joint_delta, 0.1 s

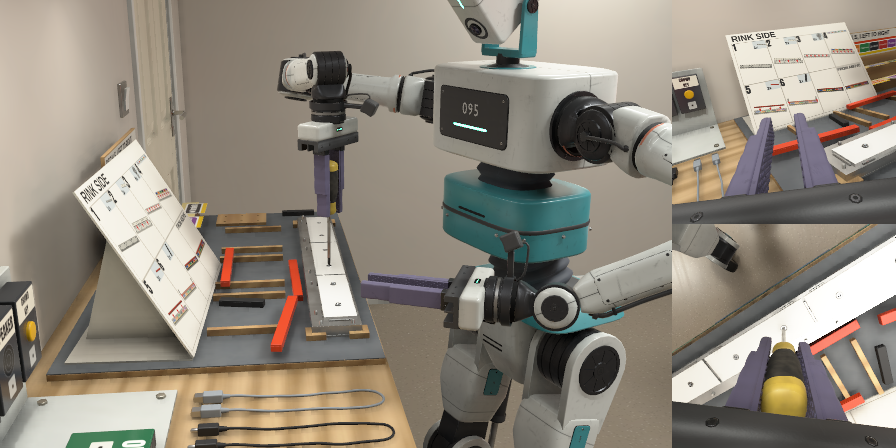R joints 99 38 -83 117 -78 98 -38, 370 -128 154, 0 0 -100, 88 48 0, 29. L joints -1 82 -34 119 -135 -27 17, 465 213 130, 69 -72 0, -72 -69 0, 24. Torso joints 400. Base. Camera 972 1128 531, -42 -86 -28, -90 44 -1

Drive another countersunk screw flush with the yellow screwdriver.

R489502513505497508239490 L500500500500501500500500 B500500500
